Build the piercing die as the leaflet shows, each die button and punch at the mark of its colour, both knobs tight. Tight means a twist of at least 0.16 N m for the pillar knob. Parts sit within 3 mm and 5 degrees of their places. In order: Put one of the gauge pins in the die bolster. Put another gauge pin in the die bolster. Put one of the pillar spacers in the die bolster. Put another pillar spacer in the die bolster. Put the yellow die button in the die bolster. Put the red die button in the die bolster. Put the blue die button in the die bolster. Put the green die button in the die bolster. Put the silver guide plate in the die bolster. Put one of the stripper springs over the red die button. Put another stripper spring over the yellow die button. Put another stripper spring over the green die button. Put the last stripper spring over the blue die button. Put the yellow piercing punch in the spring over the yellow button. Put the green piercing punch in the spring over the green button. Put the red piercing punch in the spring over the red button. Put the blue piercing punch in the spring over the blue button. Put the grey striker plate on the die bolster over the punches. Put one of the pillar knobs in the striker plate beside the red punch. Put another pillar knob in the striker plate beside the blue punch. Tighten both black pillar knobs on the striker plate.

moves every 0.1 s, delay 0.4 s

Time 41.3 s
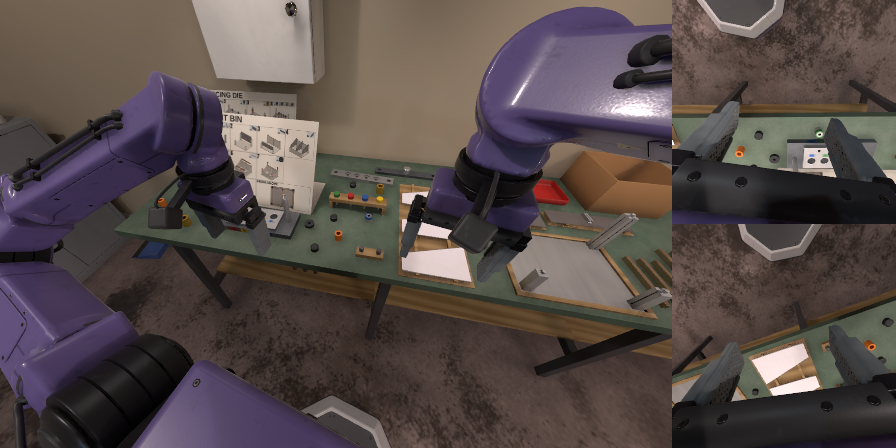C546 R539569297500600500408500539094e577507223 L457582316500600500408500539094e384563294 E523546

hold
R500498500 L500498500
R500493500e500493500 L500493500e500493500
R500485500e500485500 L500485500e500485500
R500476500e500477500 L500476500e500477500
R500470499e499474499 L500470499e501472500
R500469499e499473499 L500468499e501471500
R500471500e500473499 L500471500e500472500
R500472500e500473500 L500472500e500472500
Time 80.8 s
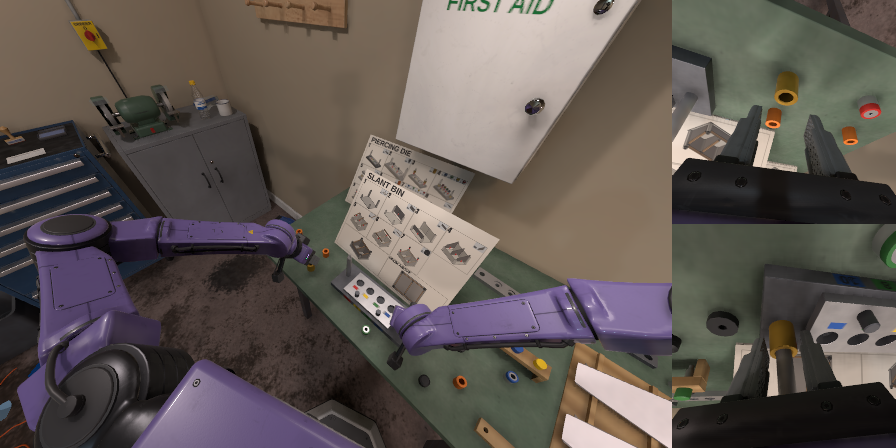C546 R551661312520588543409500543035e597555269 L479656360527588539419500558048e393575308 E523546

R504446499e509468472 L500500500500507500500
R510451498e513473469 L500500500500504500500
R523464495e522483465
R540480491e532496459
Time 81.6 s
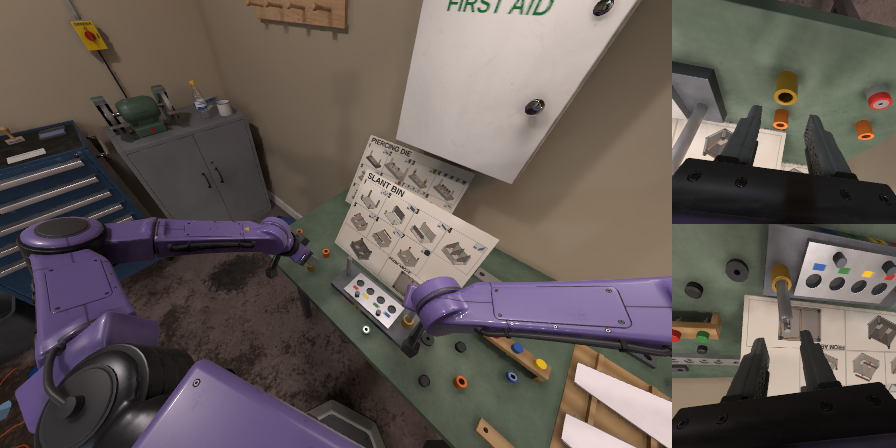C546 R554633311520588543409500542035e604539254 L479656360533588534430499571048e392576307 E523546

R564512485e531530441 L500500500
R564512485e526533440
R565512485500501499505e520537440
R565512485e514540441
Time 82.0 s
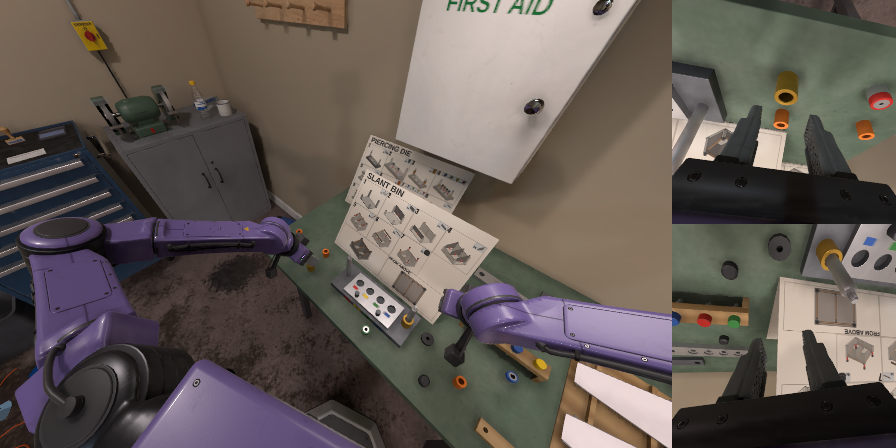C546 R573633307519588543409499542040e618543237 L479656360533588534430499571048e391576306 E523546

R566512485e508543443
R566512485e503547445
R566512485e498549451
R566512485e494548458
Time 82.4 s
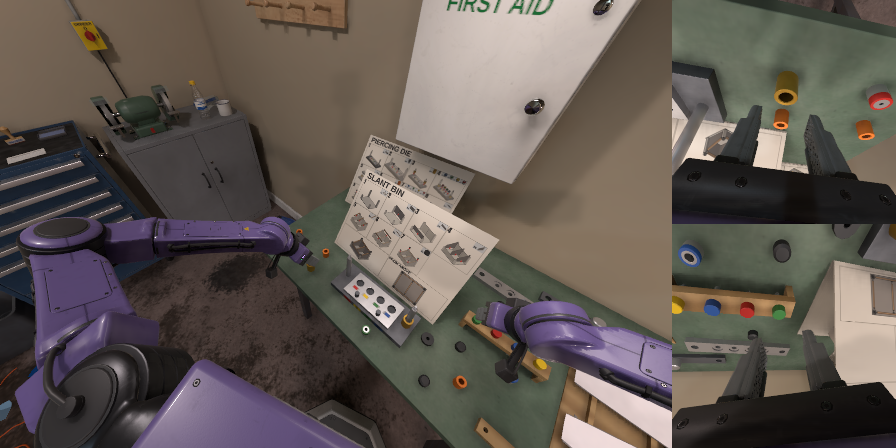C546 R595637302519588543409499542045e628554216 L479656360533588534430499571048e391576307 E523546

R566512485499500499503
R566511485
R565511485499500499495 L500500500
R565511485
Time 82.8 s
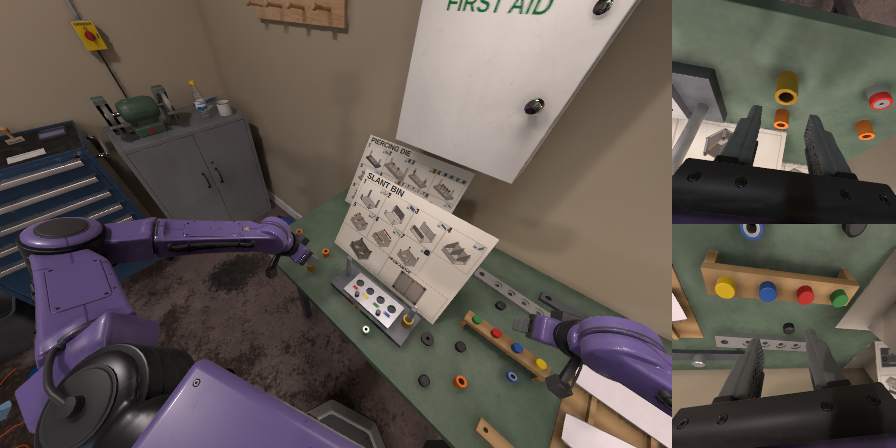C546 R617640297519588543409499542045e630570196 L479656360533588534430499571048e391576307 E523546

R565511485
R566511485500501500500
R565511485
R564511485
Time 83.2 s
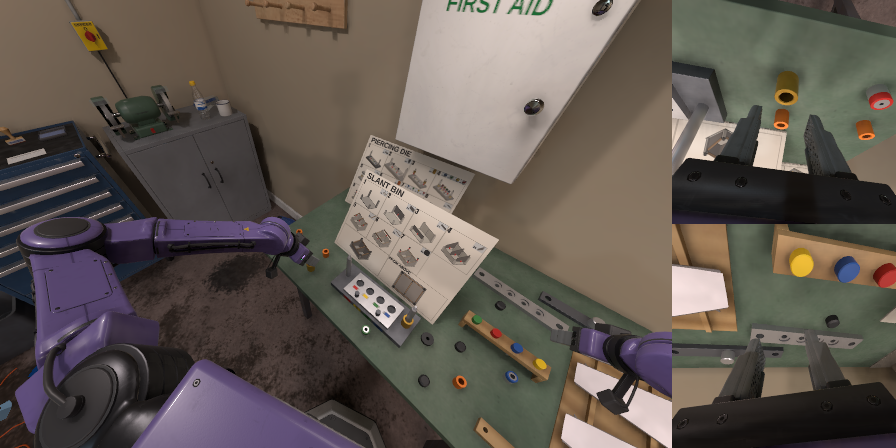C546 R639645292519588543409500542044e627583186 L479656360533588534430499571048e391576307 E523546

R564511485
R564511484
R566511484
R567510485
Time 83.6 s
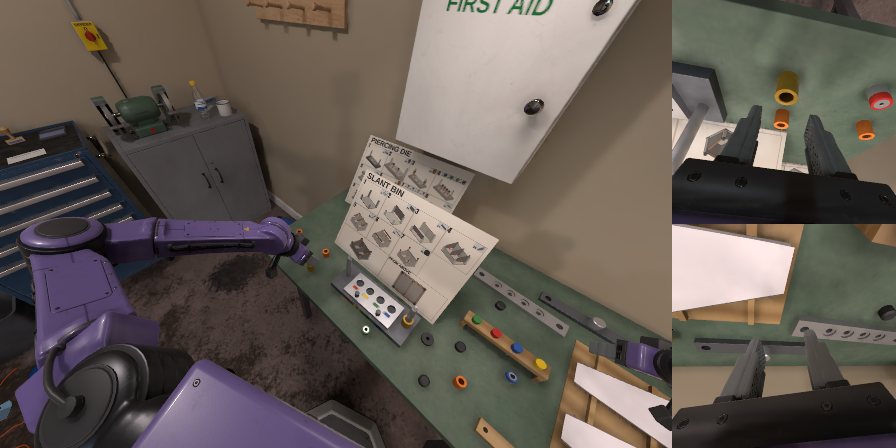C546 R661649287519589542409499542044e627584185 L479656360533588534430499571048e391576307 E523546

R566509487
R562509488
R552509491
R539508493
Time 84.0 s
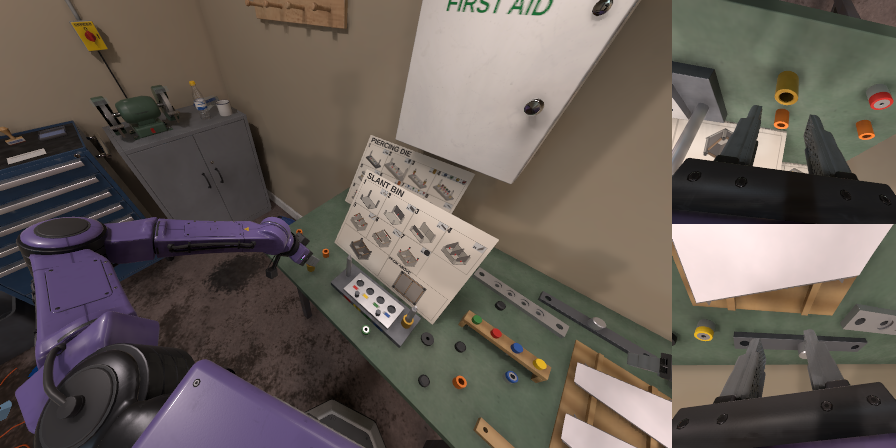C546 R683653282519589542409499542044e630575193 L479656360533588534430499571048e391576307 E523546

R524506496
R512503498
hold
hold
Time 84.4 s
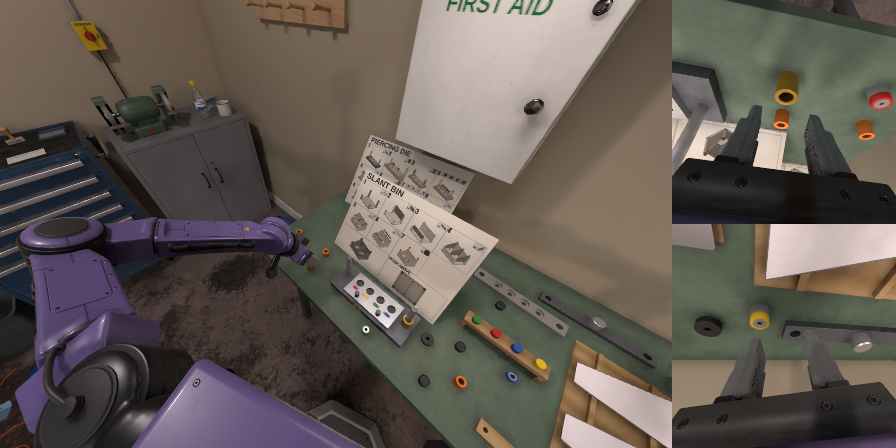C546 R705656277519589542409500542044e632573209 L479656360533588534430499571048e391576307 E523546

hold
L500505500
L500511500
L500520500
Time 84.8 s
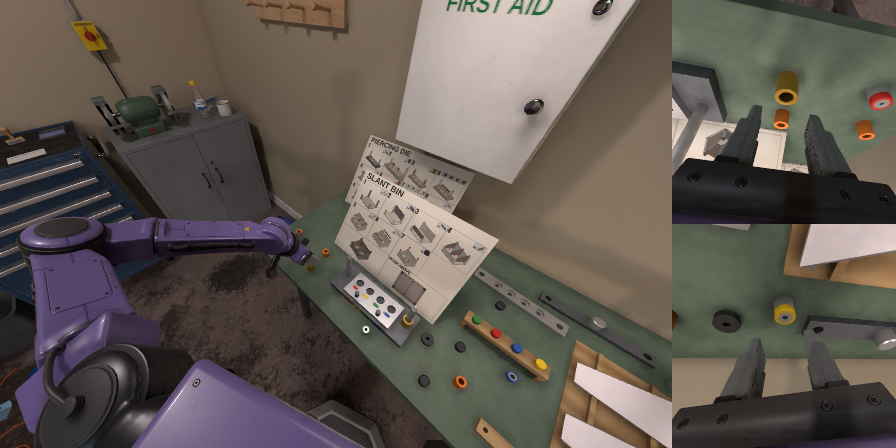C546 R711657276520588542409500542044e632577216 L479656360533588534430499571048e391576307 E523546

L500525500
L500524500
L500517500
L499509500
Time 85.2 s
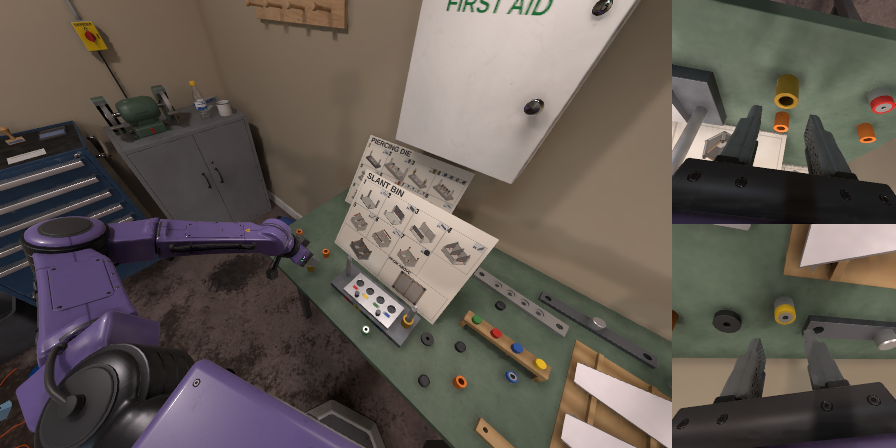C546 R711657276520588542409500542044e632577216 L479658360533588534430499571048e392576307 E523546

hold
hold
hold
L500500500500500500460
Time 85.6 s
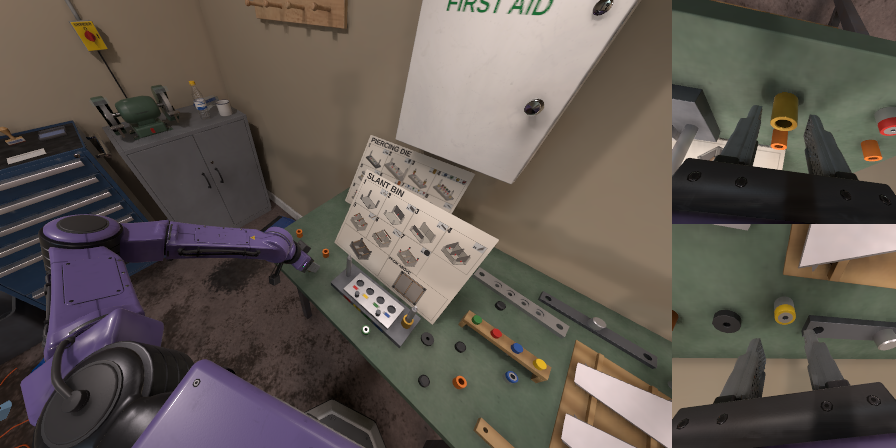C546 R711657276520588542409500542044e632577216 L479665360533588534430499571048e394577310 E523546

L500500500500500500460
L500500500500500500460
L500500500500500500490
L500497500500500500490
L500493500500500500490
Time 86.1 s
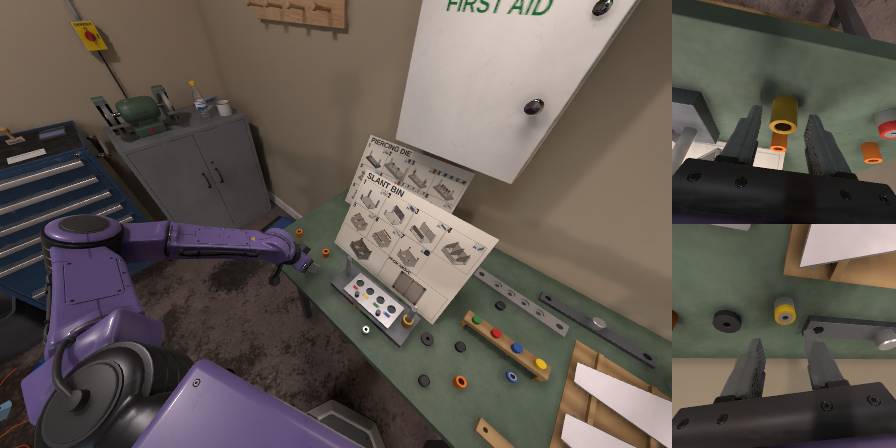C546 R711657276520588542409500542044e632577216 L479666360533588534430499571042e394577310 E523546

L500486500
L500479500
L500476500
L500478500
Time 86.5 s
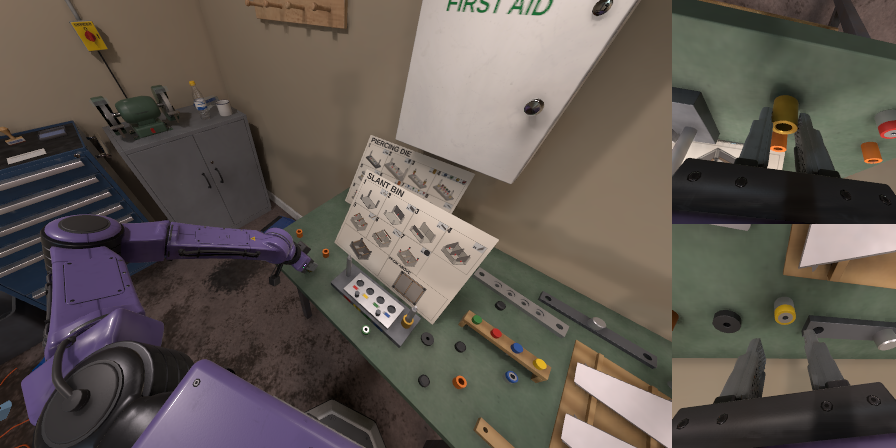C546 R711657276520588542409500542044e632577216 L479666360533588534430499571027e394577310 E523546

L500485500
L500492500
hold
hold
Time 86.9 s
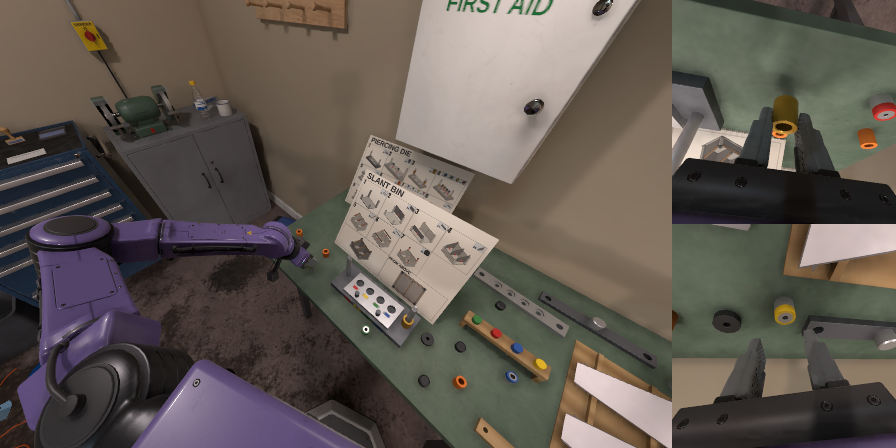C546 R711657276520588542409500542044e632577216 L479659360533588534430499571027e393576308 E523546

L500499500
hold
L501498500
L505495499
L511489497
L521478494
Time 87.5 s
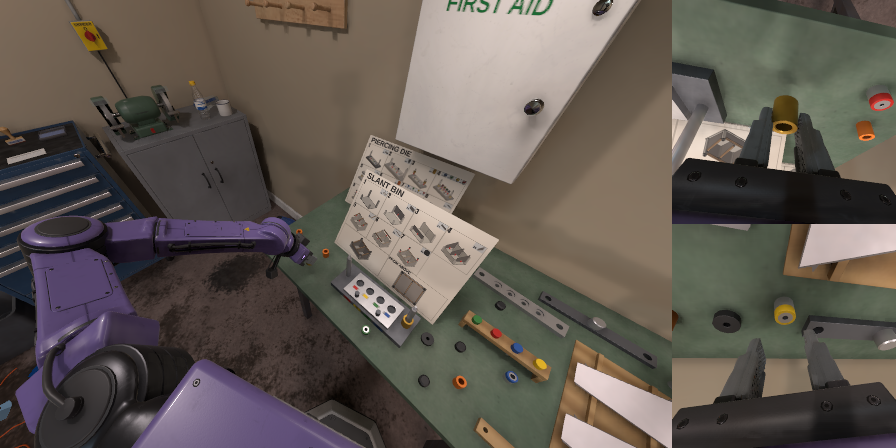C546 R711657276520588542409500542044e632577216 L479656360533588534430499571027e392575307 E523546

L529469491e511492511
L537462489
L540459488
L542458488
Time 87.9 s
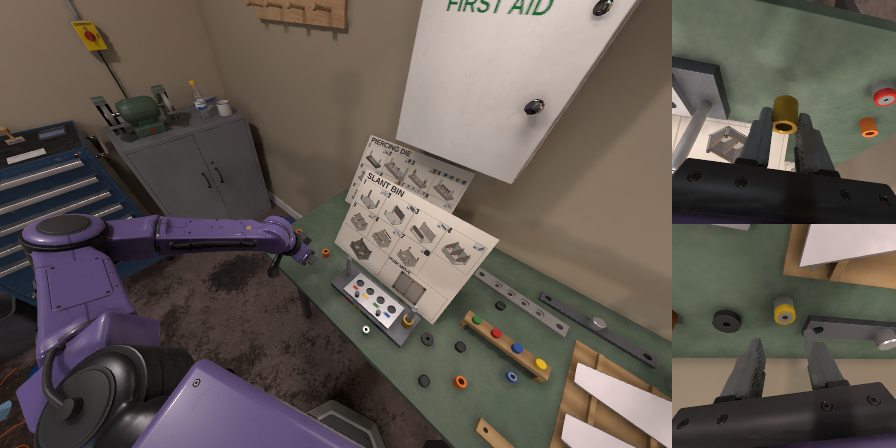C546 R711657276520588542409500542044e632577216 L481654359533588534430499571027e392575307 E523546

L542460488
L543468487
L541477488
L532489490e525490514
